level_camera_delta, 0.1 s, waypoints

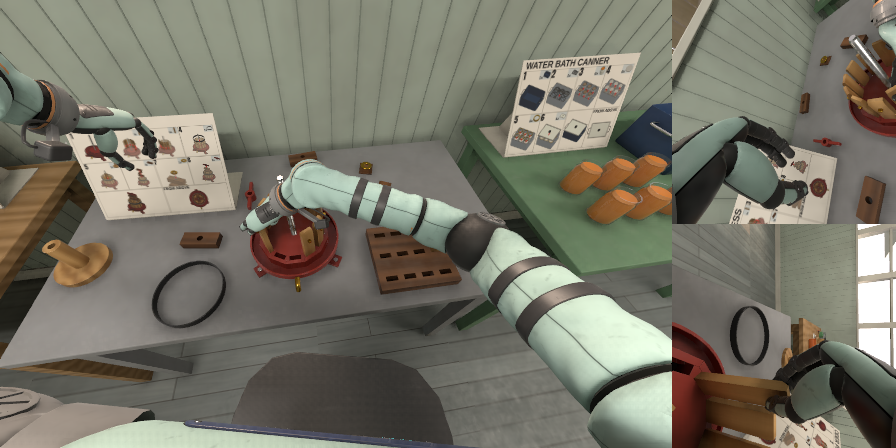R -181 457 332, -37 81 45, -81 -4 -58, 7, tips 12 30 104, 20 49 105, 5 49 105. L -353 279 350, -19 98 9, -44 0 -90, 27, tips 13 -20 104, 20 -59 105, 5 -59 105. Base. Camera 645, 0 81 59, 100 0 0

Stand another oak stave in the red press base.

R500509499500500500493t502517494i499491497m500492496 L499500500500500500499t500500500i500501500m500500500 B500500500
